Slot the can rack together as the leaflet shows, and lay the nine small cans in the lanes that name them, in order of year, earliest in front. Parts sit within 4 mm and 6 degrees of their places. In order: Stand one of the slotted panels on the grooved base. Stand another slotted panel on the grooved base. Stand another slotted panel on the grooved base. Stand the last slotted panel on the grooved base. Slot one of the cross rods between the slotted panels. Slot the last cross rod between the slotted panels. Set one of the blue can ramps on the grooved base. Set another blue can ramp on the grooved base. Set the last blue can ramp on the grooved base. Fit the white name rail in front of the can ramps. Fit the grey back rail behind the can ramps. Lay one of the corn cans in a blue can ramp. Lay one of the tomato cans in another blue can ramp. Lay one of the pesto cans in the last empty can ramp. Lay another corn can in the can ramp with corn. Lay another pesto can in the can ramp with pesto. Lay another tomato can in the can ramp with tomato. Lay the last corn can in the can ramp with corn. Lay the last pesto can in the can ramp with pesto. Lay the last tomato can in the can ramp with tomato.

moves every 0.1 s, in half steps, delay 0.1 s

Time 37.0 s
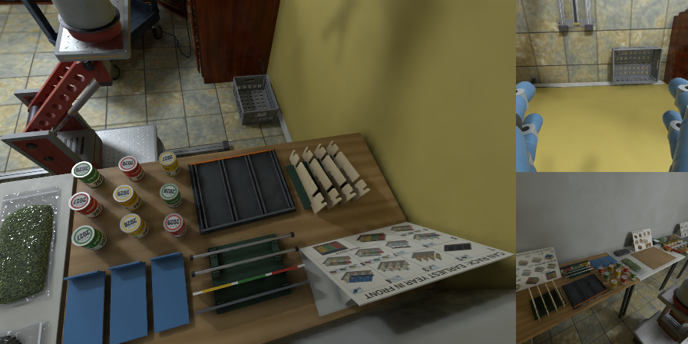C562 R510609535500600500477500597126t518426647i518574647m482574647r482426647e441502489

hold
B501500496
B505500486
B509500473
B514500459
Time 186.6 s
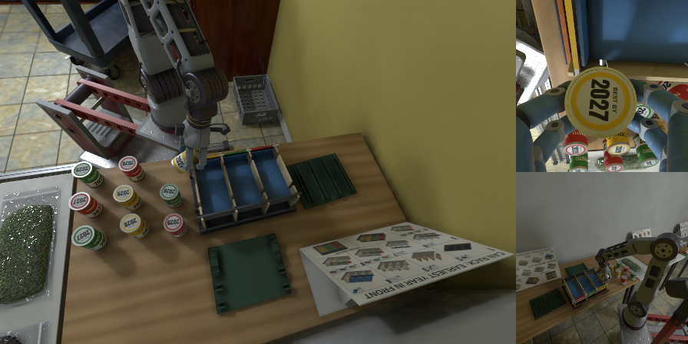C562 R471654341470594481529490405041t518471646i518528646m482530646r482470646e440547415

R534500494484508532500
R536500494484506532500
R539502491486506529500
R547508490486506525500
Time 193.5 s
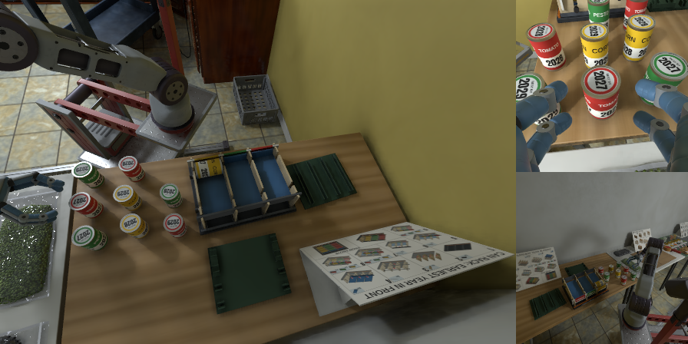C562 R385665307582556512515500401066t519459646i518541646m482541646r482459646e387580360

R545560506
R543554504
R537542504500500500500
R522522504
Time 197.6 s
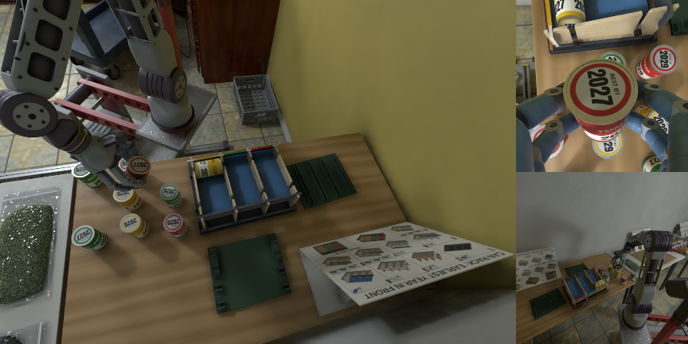C562 R444645324541591499516492402042t519471646i518529645m482531646r482469646e436548408

R604496528491500528500
R604498528491500528500
R602498529491500526500
R600498529491502526500
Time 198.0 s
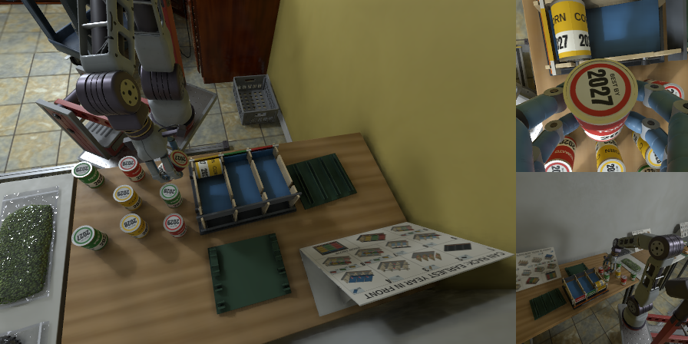C562 R465645330520598492518489402042t519471646i518529645m482531646r482469646e437547421

R600498529491502528500
R601498527491500528500
R604500528493500525500
R605500530493502525500
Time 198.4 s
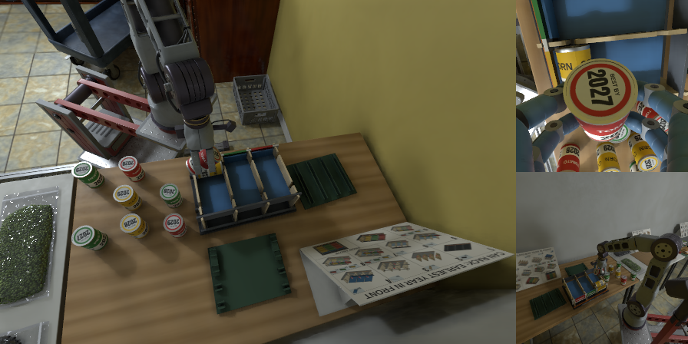C562 R487645336499599486520486403042t519471646i518529645m482531646r482469646e437547417

R603502531491502528500
R603504531491500528500
R603510531493500527500
R601516531493500527500t499512497i500481494m500477493r500524493
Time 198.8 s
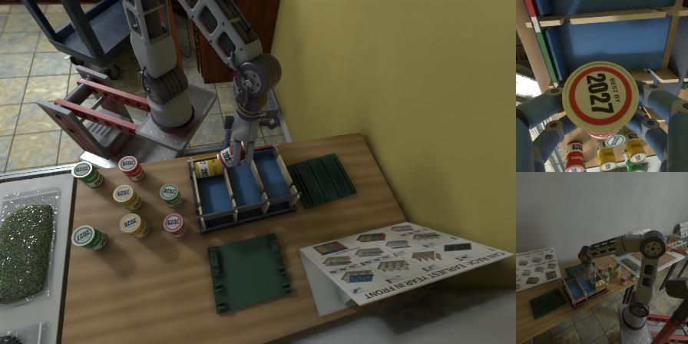C562 R508646343478595479523484404040t519472645i518528645m482530646r482469646e452549407

R596528530491500528500i500481495
R592536530491502528500i501482495m500478494
R579538523494502523500t500511497r501523493
R561532516494500516500
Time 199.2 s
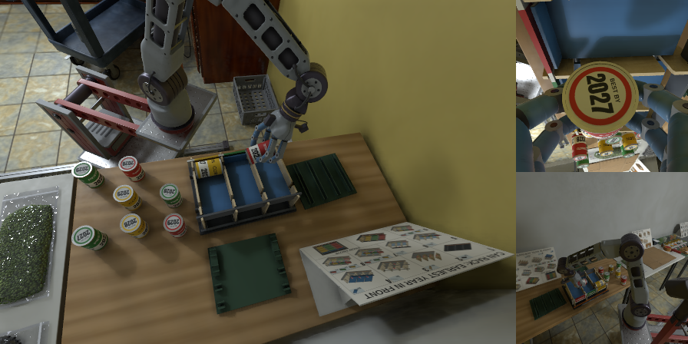C562 R528653349460588474525483405040t519471645i518528645m482530646r482469646e475556400

R533516507496500509500
hold
hold
hold
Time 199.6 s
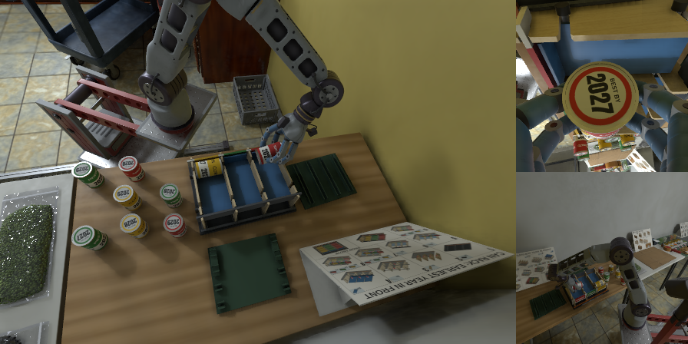C562 R532655350456585472526483405040t519471645i518528645m482530646r482469646e481558399

R500510500497502511500
R499520498494504523500
R501522498495502518500i501483495m501479494
R498514499
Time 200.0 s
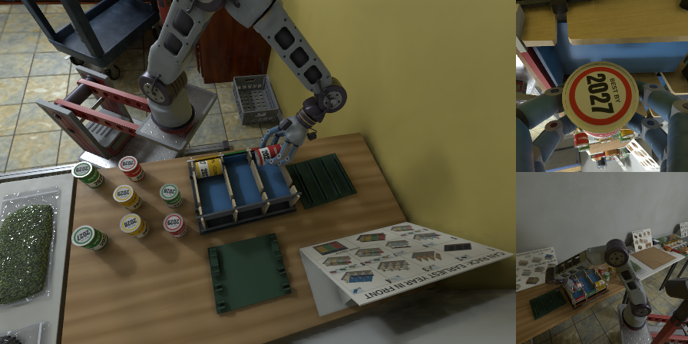C562 R531658350447580471526483405040t519471645i518528645m482530646r482469646e488562398

R493512498
R491512496501500502500
R495514497500502506500
R503516497497502511500
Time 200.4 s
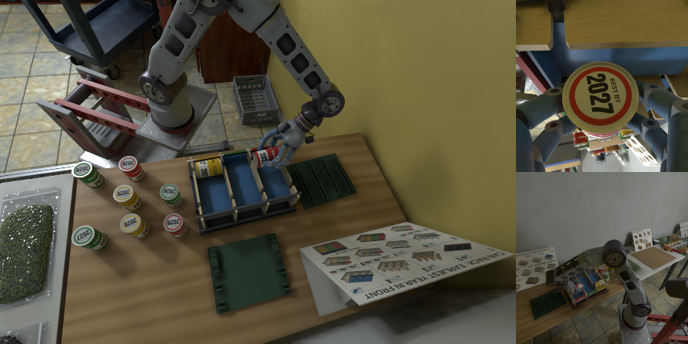C562 R530661349445578471526483405040t519472645i518528645m482530646r482469646e489563397

R510520497494502516500
R512524497495504518500
R512532497498502513500
R507534496t500508498i501487497m501484496r501517496
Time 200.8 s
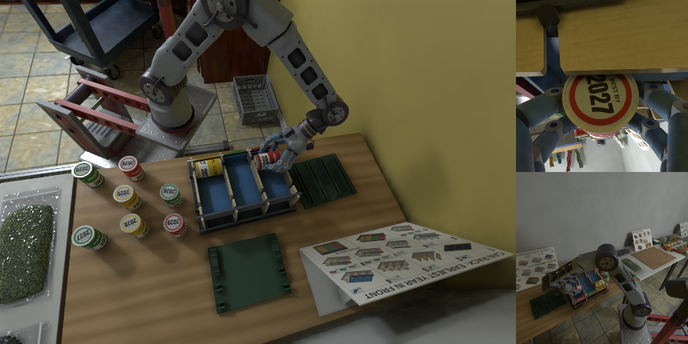C562 R532666348436571470526483405040t519472645i518528645m482530646r482469646e498569394

R503522497t500503499i500496499m500494499r500506499
Rt500499500i500501500m500501500r500499500
R501498502
Rt500499500m500501500
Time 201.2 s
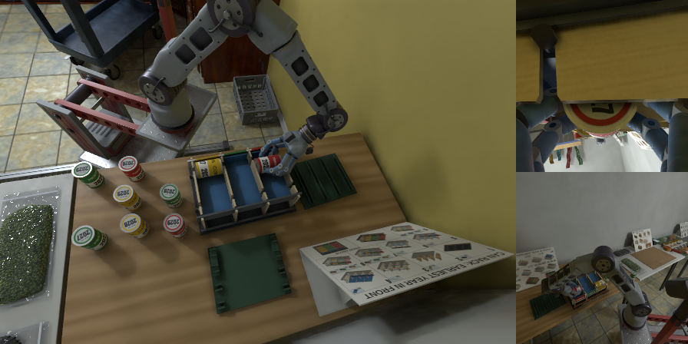C562 R532669348436570470526483405044t519470646i518530645m482532646r482467646e500570394

R501496502i500501500m500501500r500499500
Rt500497500i500503500m500503500r500497500
Rt500495500i500506500m500504500r500495500
Rt499494500i500507500r500497500
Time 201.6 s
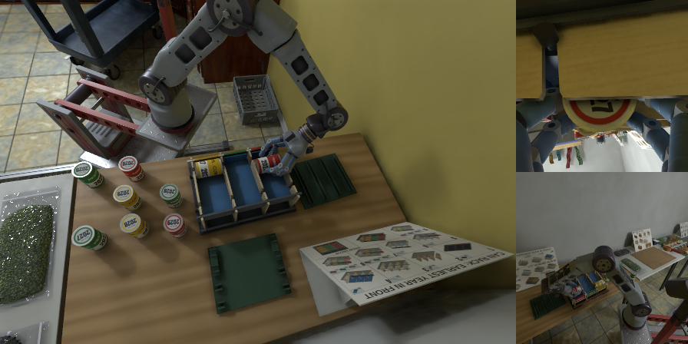C562 R532668348436570470526483405051t519466646i518533646m482534646r482465646e500570394

Rt499495501i500505501m500503501
Rt499498501i500502501
Rt500500501
hold
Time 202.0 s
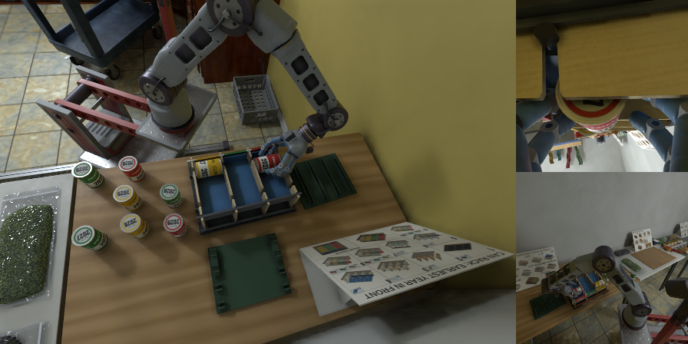C562 R532668348436570470526483405060t518462647i518537646m482537647r482464646e500570394

Rt500502500
R498488501t500502500
R494460502499502498500
R481438499498502492500t500498500i500503500m500503500r500496501
R452436487498506480500t500496500i500504500m500504500
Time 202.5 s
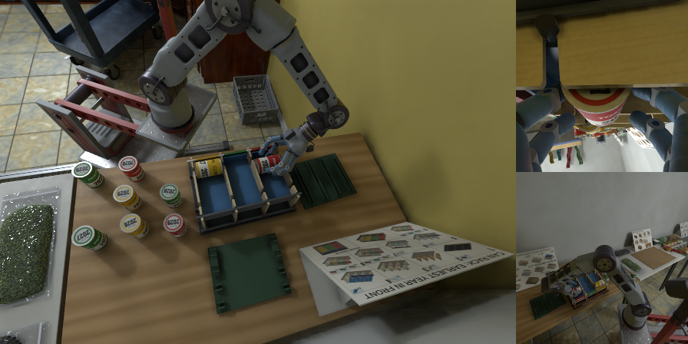C562 R532665348436571470526483405058t518463647i518537646m482537647r482464646e498569395

R428444473498508471500r500496500
R413454465497508468500
R408466462496508466500
R401478460498510463500
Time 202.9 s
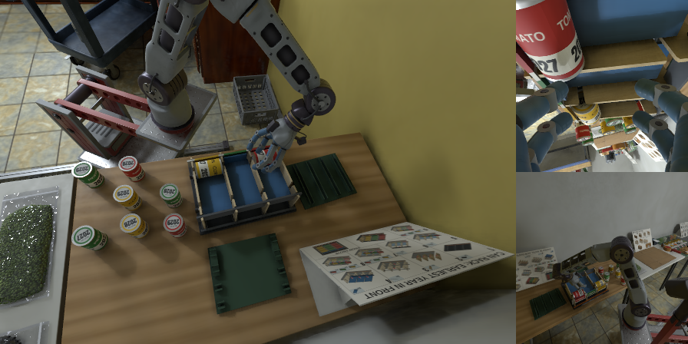C562 R516652342451583471516476404065t518459647i518541646m482540647r482459647e469554399

R398486459498510465500
R399492461496508466500
R401496462496508466500
R404498463496508466500
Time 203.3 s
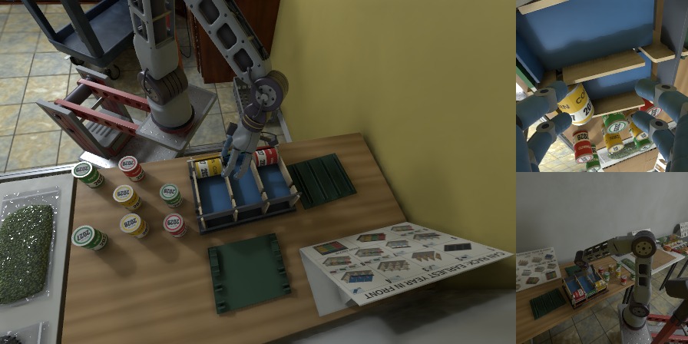C562 R495650334473592473503472404065t518459647i518541646m482541647r482459646e447548408

R404500463497508468500
R402498464497508468500
R400498463497510468500
R398500463496510466500
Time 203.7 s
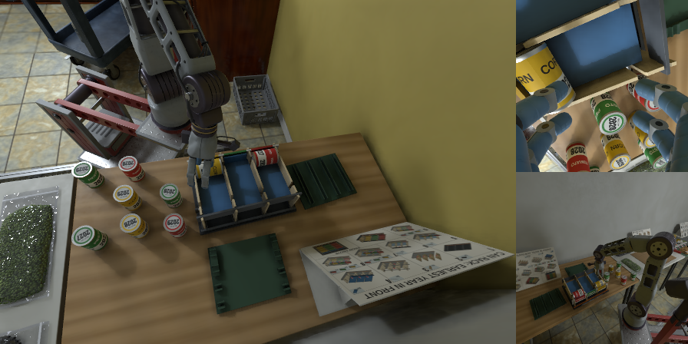C562 R477650326493596472491472404065t518459647i518541646m482541647r482459646e438547416

R398502463496508466500
R398500463497508468500
R400500463497508468500
R401502460497508468500
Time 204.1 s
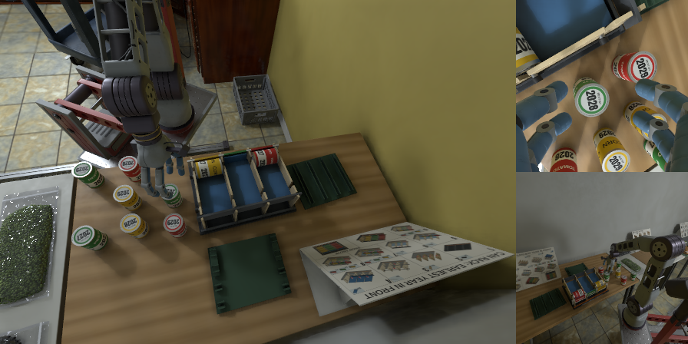C562 R453650317519594470476475406065t518459647i518541646m482541647r482459646e438547419

R403502459497508468500
R401502462497508468500
R401504462497510468500
R401506462497510468500
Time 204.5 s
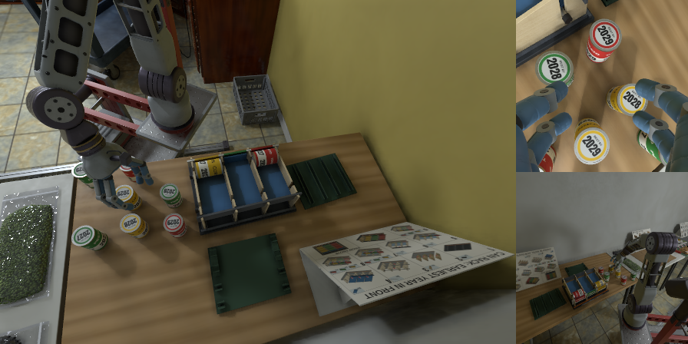C562 R432650308540585467464481409065t518459647i518541646m482541647r482459646e433548404

R403510461496508466500
R403518459496508466500
R405528461496510466500
R408536464497510468500
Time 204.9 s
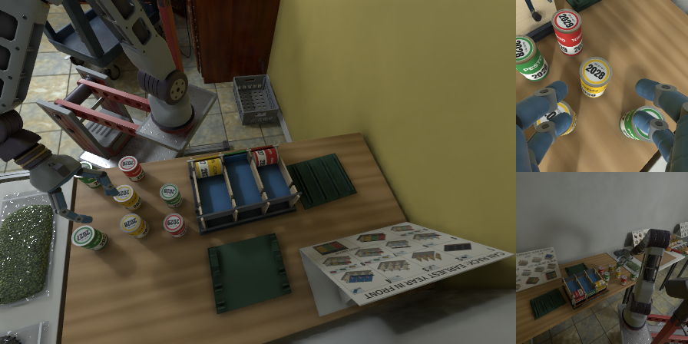C562 R412652300558572462454490412065t518459647i518541646m482541647r482459646e416554386

R416540470497508470500
R432536474499506473500
R453526480498506480500
R476514490
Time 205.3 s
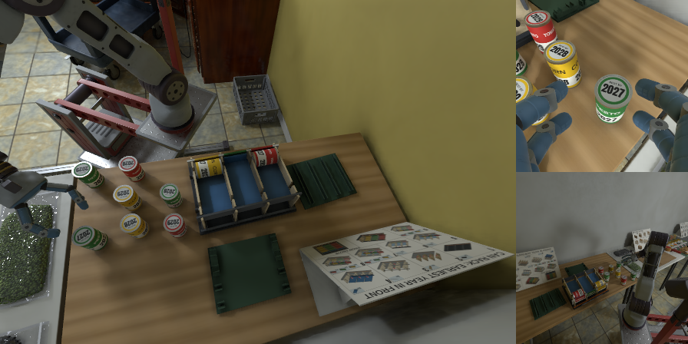C562 R396660293570558457448499414065t518459647i518541646m482541647r482459646e399564374

hold
hold
R511524495
R523548487
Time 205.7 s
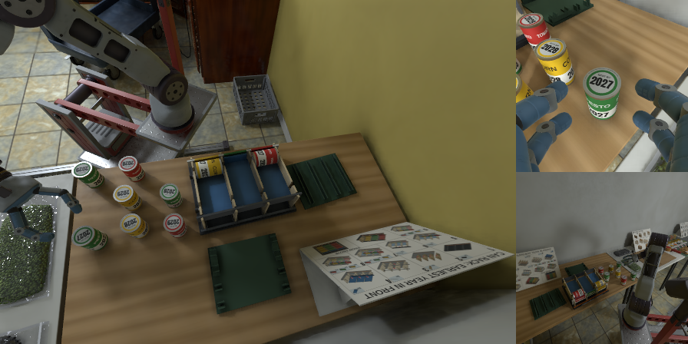C562 R394661292571556456447500415065t518459647i518541646m482541647r482459646e398565373

R534562480
R537562477
R535554477
R530540481
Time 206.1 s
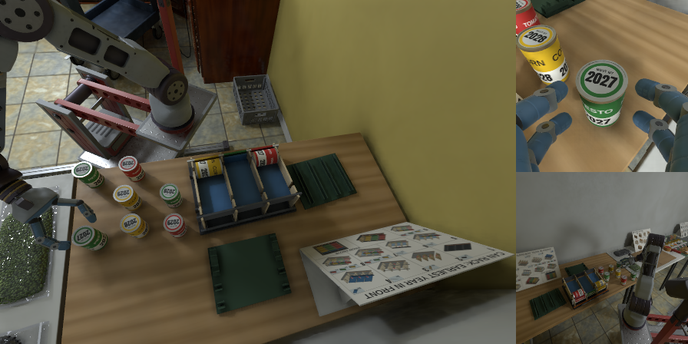C562 R401674288571556457448500415065t518459647i518541646m482541647r482459646e397570365

R518522489
R507508496
hold
Rt500502500i500498500m500498500r500502500
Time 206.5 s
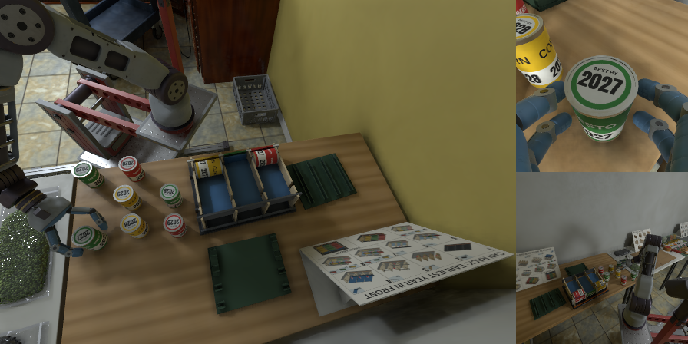C562 R404678286571556456447500415065t518459647i518541646m482541647r482459646e397571363

Rt500505500i500495500m500495500r500505500
Rt500509500i500491500m500491500r500509500
Rt500510500i500489500m500489500r500511500
Rt500507499i500490499m500489499r500510499
Rt500501500i500499500m500499500r500501500
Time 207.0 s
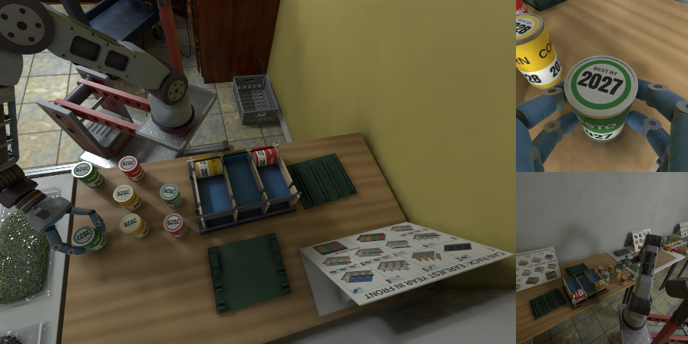C562 R404678286570556456447500415047t518468647i518531647m482532647r482468646e397571363

Rt500508498i500491498m500490498r500510498
Rt500517495i500479494m500477493r500522494
Rt500524492i500468489m500466488r500533489
Rt500521493i500470490m500469489r500530490
Rt500519495i500473492m500472491r500527492
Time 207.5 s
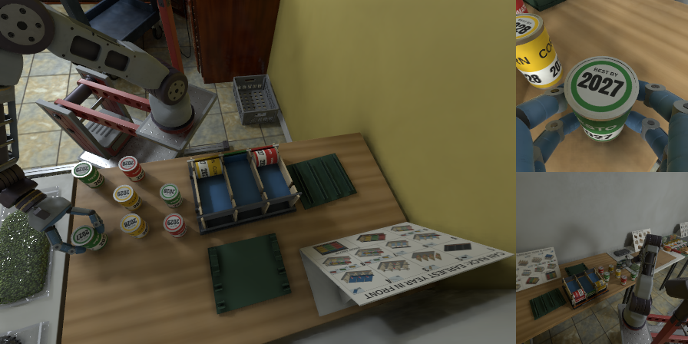C562 R404678286570556456447500415043t518471646i518530646m482531646r482470646e397571363

Rt500517495i500476493m500474492r500525493
Rt500516496i500477494m500476493r500523494
Rt500515496i500479494m500477494r500522494
Rt500514496m500478494r500521494
Ri500480494m500479494
Ri500480495r500520495
Rt500513497
R500494500
R500468500
R499442498
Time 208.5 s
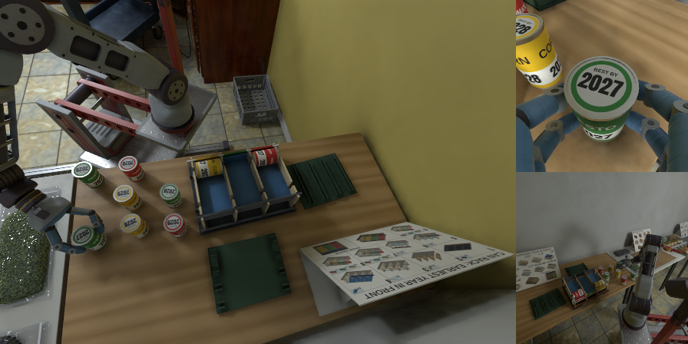C562 R404677286570556456447500415043t519471646i518530646m482531646r482469646e398570364

R498430501i500481495
R499436502m500480495r500519495
R499460502i500482495
R500486500
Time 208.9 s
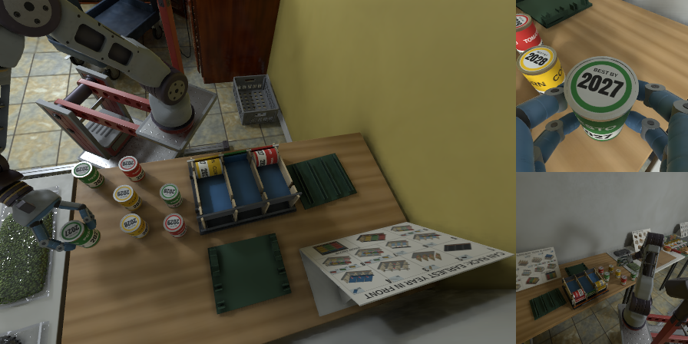C562 R404663286570556456447500415043t519471646i518530646m482531646r482469646e402565370

hold
hold
R517476508501496510500
R537450519502492520500
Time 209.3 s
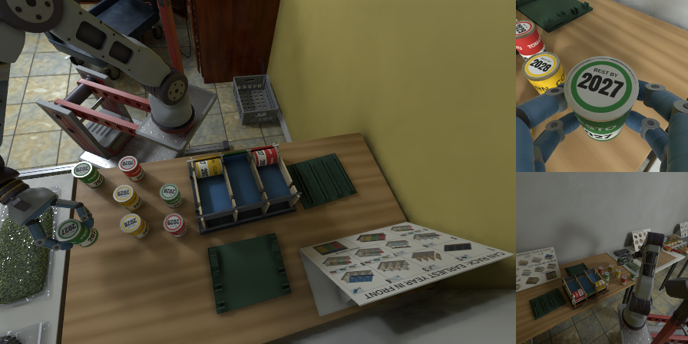C562 R404663286570557457447500415043t519471646i518530646m482531646r482469646e404563371

R554434528500490529500
R564436534501488533500
R574444539502488535500
R581458541502488537500
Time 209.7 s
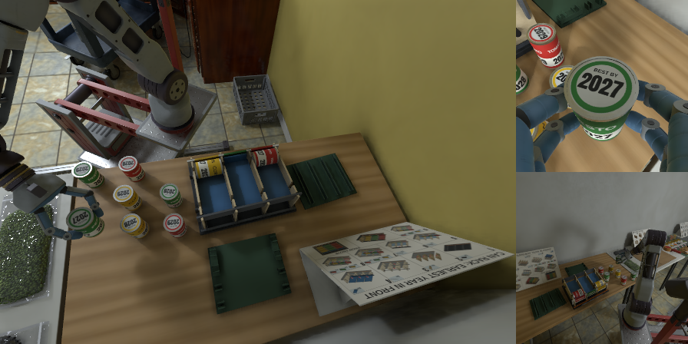C562 R416650293559571462456490411043t519471646i518530646m482531646r482469646e421553387

R588472543502486537500
R591484547502486535500
R594492550504486534500t500512497m501481495r501518495
R596494551504488534500
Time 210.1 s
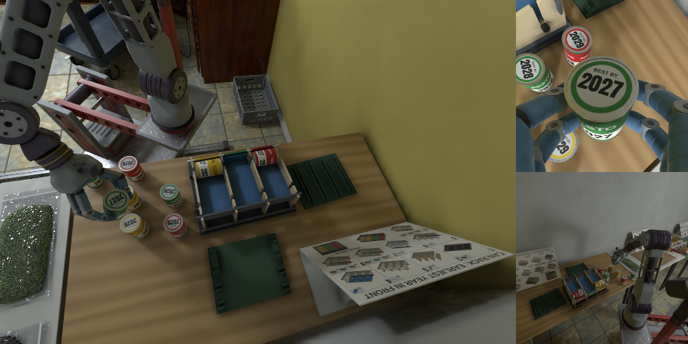C562 R435645303541585468469480407043t519471646i518530646m482531646r482469646e435548405

R598496551502488535500
R598500551502486535500
R596500549502486535500
R594498550502488535500
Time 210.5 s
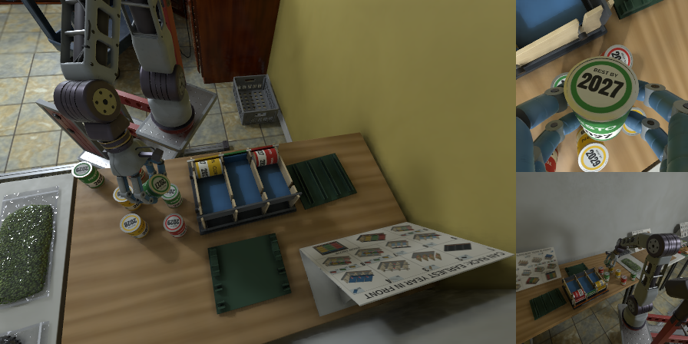C562 R455646314519594472484475404043t519471646i518530646m482531646r482469646e438547418

R592498552504488534500
R594500552504488534500
R594500550502488535500
R595502547502488535500
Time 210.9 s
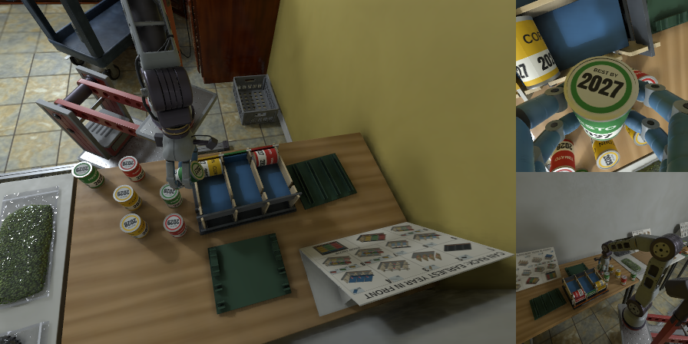C562 R475645325496596474500474403043t519471646i518530646m482531646r482469646e437547417

R594506550504488534500
R592514552504488534500
R589528549504486534500
R586540544503488532500
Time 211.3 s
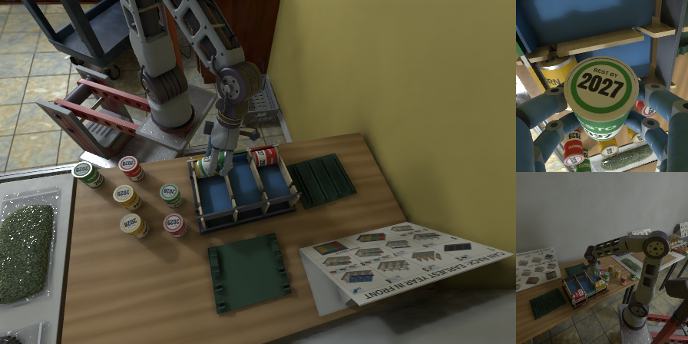C562 R492647335475593474513477404043t519471646i518530646m482531646r482469646e445548410

R573540535502490529500
R556532528502492522500
R529518514501496512500
R508506506
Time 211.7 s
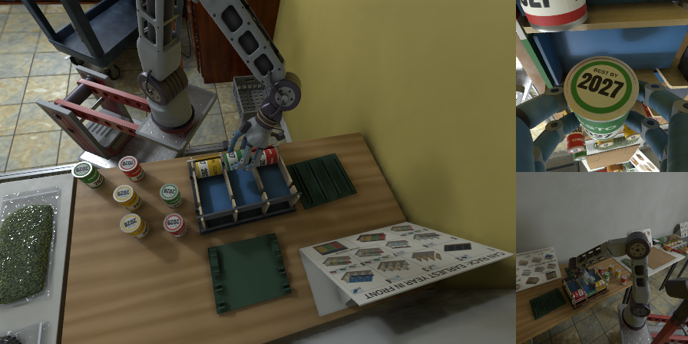C562 R508655343457586472526482405043t519471646i518530646m482531646r482469646e466552401

hold
R500500500
hold
R498506499502498499500t499512497i501482495m501481495r501518495
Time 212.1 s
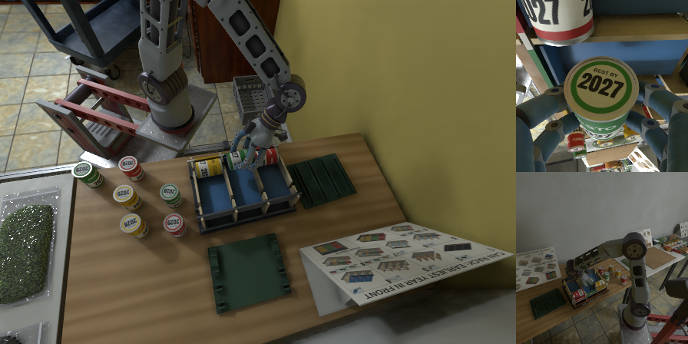C562 R508655344456586472526483405043t519471646i518530646m482531646r482469646e466552401

R496512499i501482495m501481495r501518495
R496514499i501482495m501481495r501518495
R497512497i501482495m501481495r501518495
R494512495499500498500i501482495m501481495r501518495
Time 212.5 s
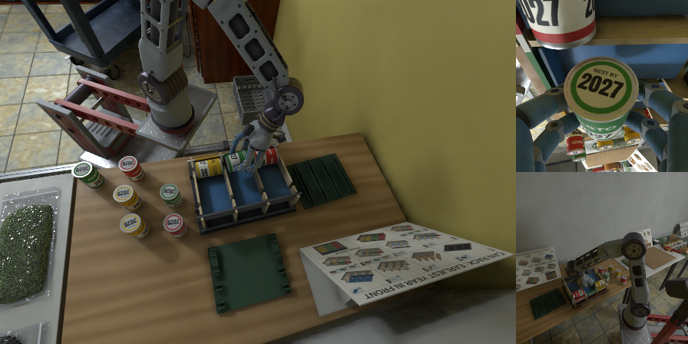C562 R507658343457586473527483405043t518471646i518530646m482531646r482469646e466552400

R492512494500500500500i501482495m501481495r501518495
R495512497497502505500i501482495m501481495r501518495
R504516499497502511500i501482495m501481495r501518495
R510518499495502518500i501482495m501481495r501518495
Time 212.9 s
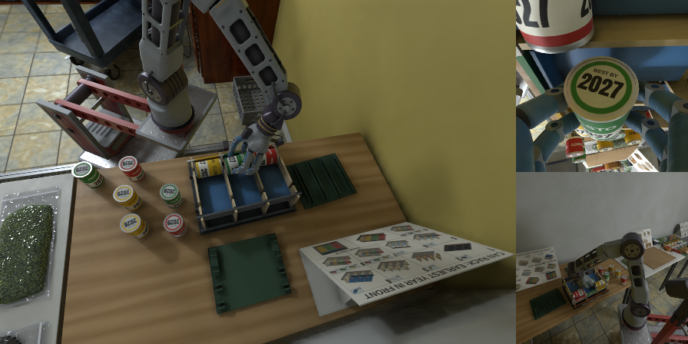C562 R506661343454584472527483405043t518471646i518530646m482531646r482469646e469554399

R514522498495504518500i501482495m501481495r501518495
R512530497497502511500i501482495m501481495r501518495
R505536494t500509498i501486497m501485497r501514497
R501522496t500503499i500495499m500495499r500505499
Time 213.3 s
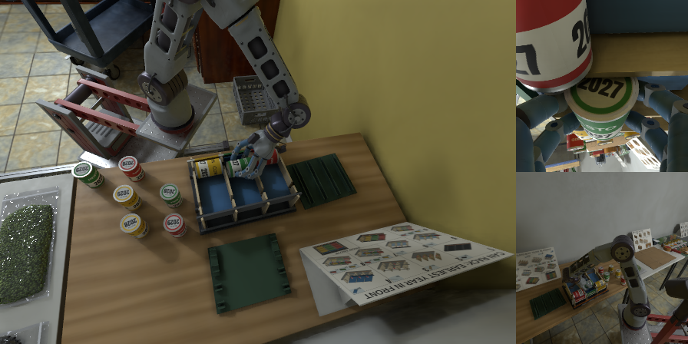C562 R508668342446579471527483405043t518471646i518530646m482531646r482469646e478558395

Rt500499500i500501500m500501500r500499500
hold
R501496502i500501500m500501500
Rt500499500m500501500r500499500
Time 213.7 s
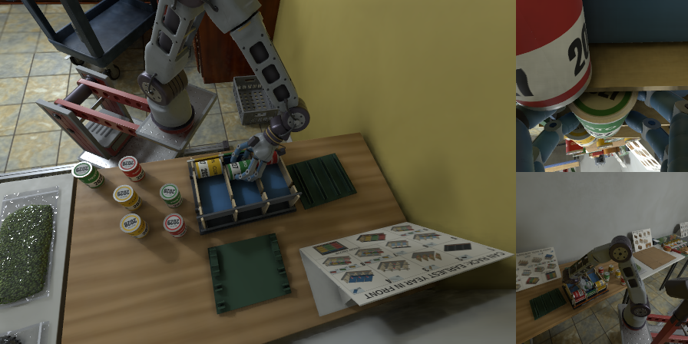C562 R508668342446579471527483405048t518468647i518532646m482533647r482468646e479558395

R501496502t500497500i500502500m500503500r500497500
R500496500t500494500i500505500m500504500r500495500
Rt500495500i500505500r500496500
Ri500503500
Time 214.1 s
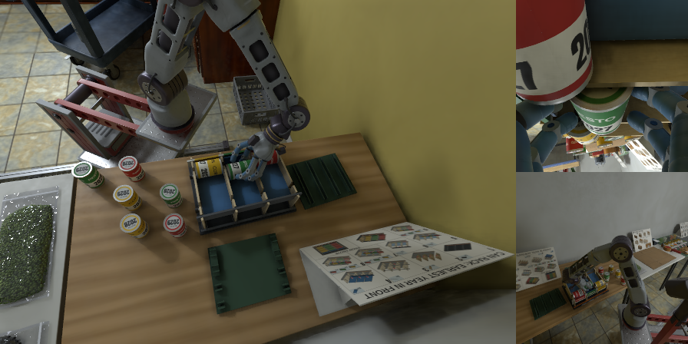C562 R508667342446579471527483405057t518463647i518536646m482536647r482464646e478558395

Rt500499500
Rt500501500m500501500
R500498500t500499500i500502500m500503500r500498500
R494474502t500497500i500504500m500505500r500496500
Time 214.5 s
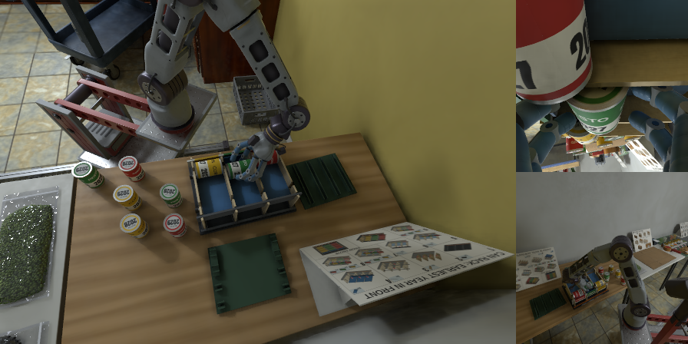C562 R508667342446579471527483405059t518462647i518537646m482537647r482463646e478558395

R486446502503500495500m500504500
R465444487508498483500
R443458469513494473500
R430466460516494468500
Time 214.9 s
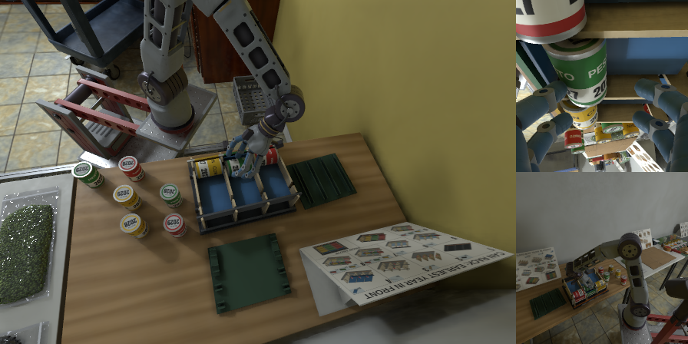C562 R501657339456586474527485405066t518459647i518540646m482541647r482460646e464552399

R429468458515494466500
R429474456516492468500
R429482456518492468500
R431492456518494468500
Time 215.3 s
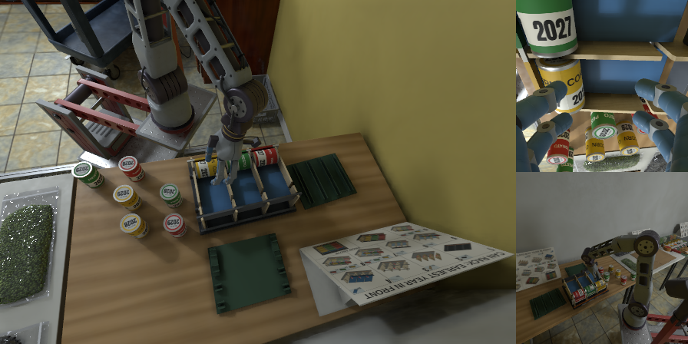C562 R487652330480597485529491405066t518459647i518541646m482541647r482460646e447548405

R431498457515494466500
R431504456515492466500
R426506455516492468500
R426508455516492468500
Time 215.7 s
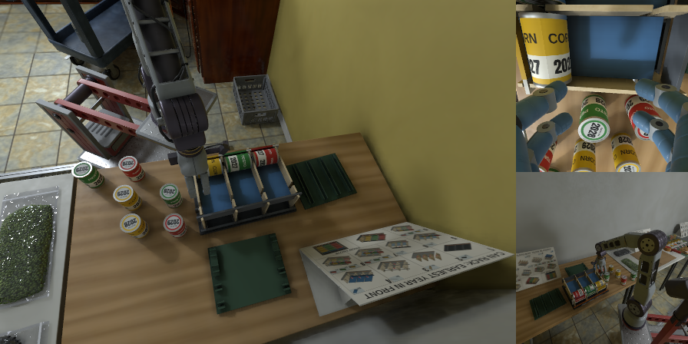C562 R472653320505600497532495405066t518459647i518541646m482541647r482460646e442548403

R428510454516492468500
R428510454515492466500
R429510456515494466500
R428510459516494468500
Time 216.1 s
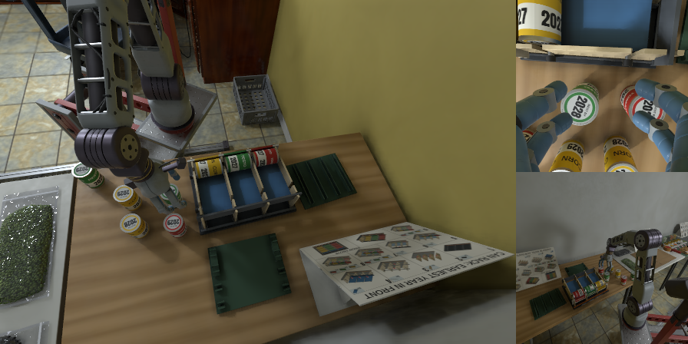C562 R458654311530595509536498407066t518459647i518541646m482541647r482460646e438551389

R428514459516492468500
R427514457516492468500
R426514455516492468500
R426516455516494468500
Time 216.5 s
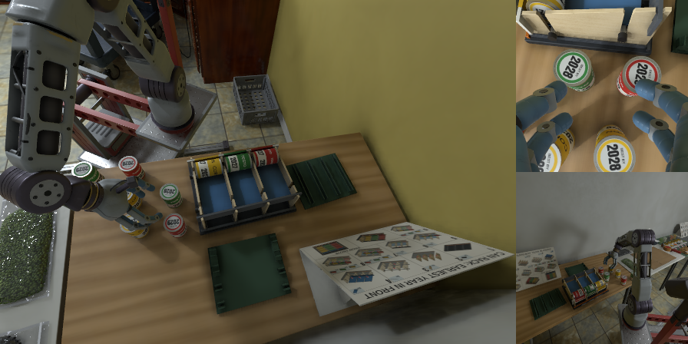C562 R442657302550583522541500409066t518459647i518541646m482541647r482460646e428559369

R426516455517494466500
R428514454517494466500
R431514456516492468500
R441512461513494473500
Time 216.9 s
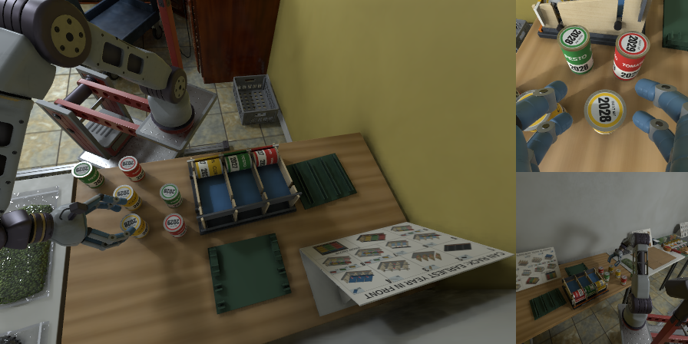C562 R429659293566567533545500410066t518459647i518541646m482541647r482460646e417571354

R454510470510496478500
R474506483507498488500
hold
hold
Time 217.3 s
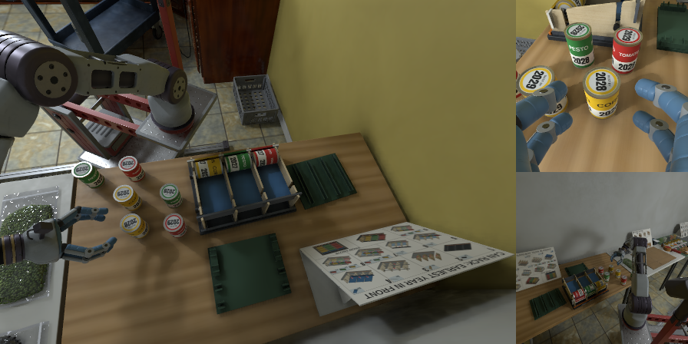C562 R421660288573556539547500412066t518459647i518541646m482541647r482460646e407584342

R500500500
R500502500
R510522505
R524546510
R536560515
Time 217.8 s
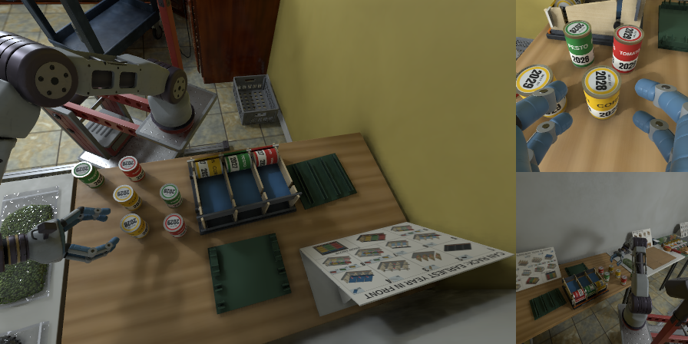C562 R423665289573556539547500412066t518459647i518541646m482541647r482460646e408585342

R540562517
R539554520
R532542518500500500500
R518524511
